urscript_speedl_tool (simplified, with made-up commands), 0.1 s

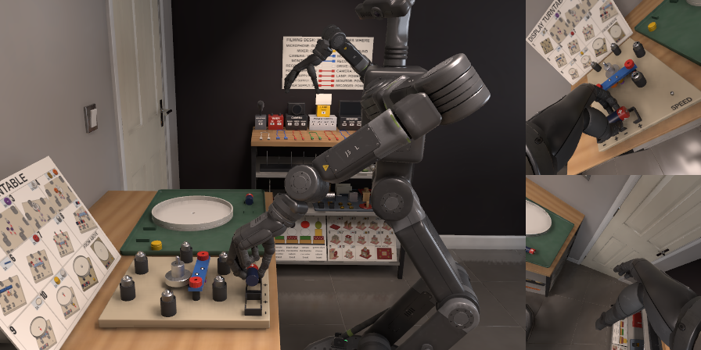R 150 170 1711, 0 100 0, -97 0 24, 96, tips 15 -12 123, 21 106 124, 4 106 125, -13 107 122, -28 104 102. L -18 453 834, 0 100 0, 100 0 0, 19, tips 16 -30 124, 24 -64 125, 6 -64 125, -10 -43 56, -22 -42 51. Base. Camera 524, 0 28 96, 100 -1 0

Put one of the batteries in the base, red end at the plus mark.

right: speedl(in_tool([0.000, 0.000, 0.000, 0.00, 0.00, 0.00]), a=5)
right: rq_move(0)
right: set_thumb([0.000, 0.000, 0.000])
right: set_index([0.000, 0.000, 0.000])
right: set_middle([0.000, 0.000, 0.000])
right: set_ring([0.000, 0.000, 0.000])
right: set_little([0.000, 0.000, 0.000])
left: speedl(in_tool([-0.137, 0.005, 0.009, 0.00, 0.00, 0.00]), a=5)
left: rq_move(244)
left: set_thumb([0.000, 0.000, 0.000])
left: set_index([0.000, 0.000, 0.000])
left: set_middle([0.000, 0.000, 0.000])
left: set_ring([0.000, 0.000, 0.000])
left: set_little([0.000, 0.000, 0.000])
set_base([0.000, 0.000, 0.00])
